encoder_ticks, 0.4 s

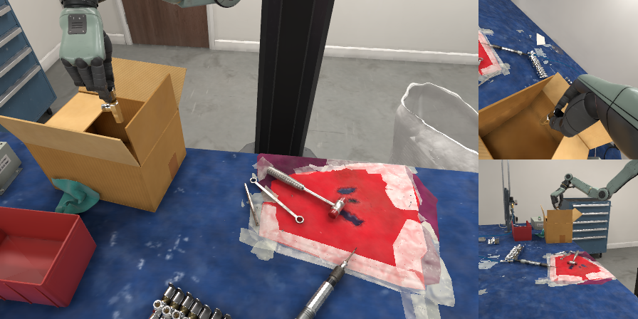R joints 50 37 77 32 -94 -54, 580 -422 283, 0 0 -100, 98 20 0, 5, tips 20 40 148, 21 74 149, 8 54 76, -14 51 68. Torso joints 818. Camera 1124 -67 681, -68 -8 -73, -12 99 0
2622,2473,2923,2412,976,1439,5,20,40,148,21,74,149,8,54,76,-14,51,68,818

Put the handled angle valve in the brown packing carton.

2623,2438,2819,2413,1096,1363,0,23,60,142,24,55,142,8,54,76,-14,51,68,819
